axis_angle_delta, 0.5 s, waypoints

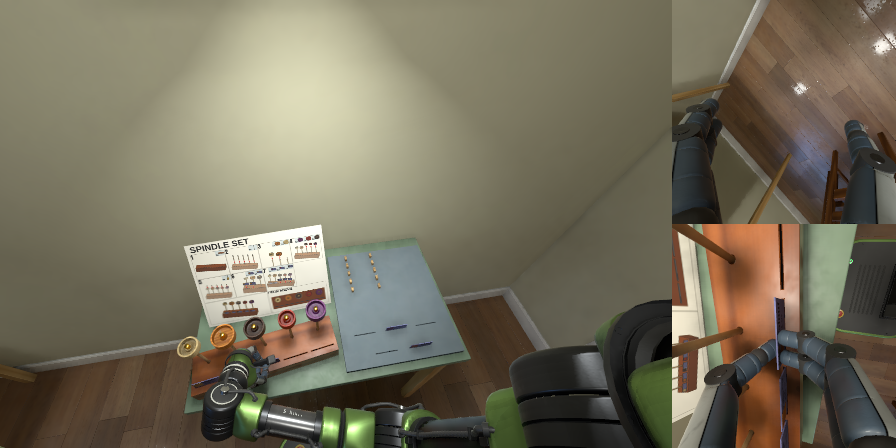R 333 169 887, 24 -19 -95, -96 -20 -20, 0, tips 0 -12 146, 12 2 143, -12 2 142. L 112 749 826, 30 29 -91, -71 -57 -42, 126, tips 0 75 145, 12 -74 147, -12 -74 147. Base. Head -9 49. Camera 109 -8 1716, 65 -10 -75, -15 -99 0

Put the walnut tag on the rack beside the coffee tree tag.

right position: -0.1 0.0 -0.6; thumb: 0.0 0.7 -0.3; index: 0.0 -0.4 -0.2; middle: 0.0 -0.5 -0.2
left position: 0.0 0.0 0.0
